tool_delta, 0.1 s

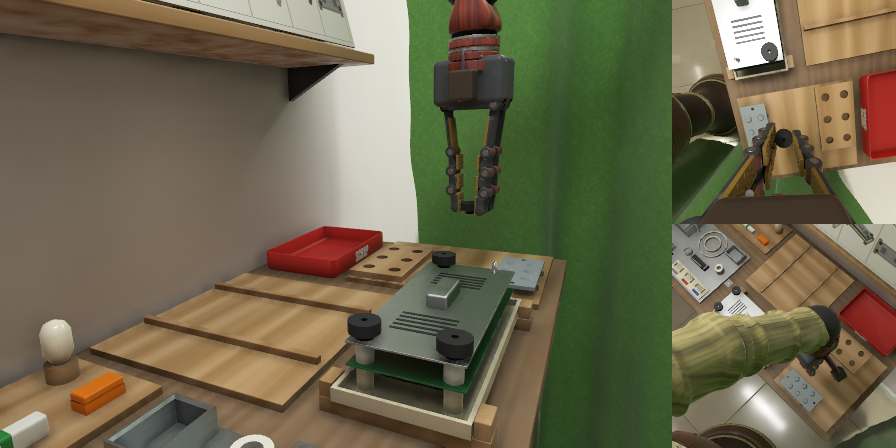R 180 115 641, 1 100 -1, -81 1 58, 24. Camera 1056, -1 22 97, 100 3 0

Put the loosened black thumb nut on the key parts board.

R458525499499500557498
